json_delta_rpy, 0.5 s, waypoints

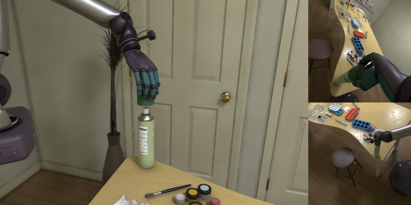R 490 -113 260, 1 0 -100, 18 -98 0, 46, tips 16 15 124, 21 76 125, 4 77 125, -12 69 122, -28 72 109. Camera 185 -771 465, 43 85 -31, 89 -45 -1

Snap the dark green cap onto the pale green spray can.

{"arm": {"position": {"x": -1.8, "y": 0.9, "z": -6.0}, "rotation": {"roll": 0.3, "pitch": 0.3, "yaw": 0.3}, "grip": 0.33, "thumb": {"thumb_x": 1.6, "thumb_y": 42.0, "thumb_z": -14.0}, "index": {"index_x": -0.9, "index_y": -26.1, "index_z": -7.0}, "middle": {"middle_x": 0.9, "middle_y": -16.8, "middle_z": -5.0}, "ring": {"ring_x": 0.6, "ring_y": -4.6, "ring_z": -1.1}, "little": {"little_x": 0.1, "little_y": -0.1, "little_z": 0.0}}}
